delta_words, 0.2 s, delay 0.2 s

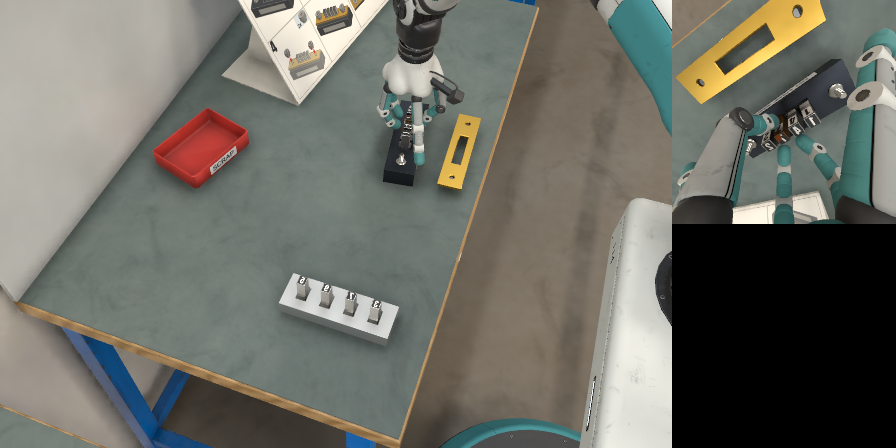R 132 865 904, 1 100 0, -97 1 22, 31, tips 0 -24 147, 112 -36 130, 14 19 147, -14 20 146, -113 -36 129. Base. Camera 1783, 0 80 61, 100 0 0

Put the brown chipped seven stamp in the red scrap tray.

R right 1 down 7 open 1t500501500i501500498m500501500r500500500l500500500 B500500500
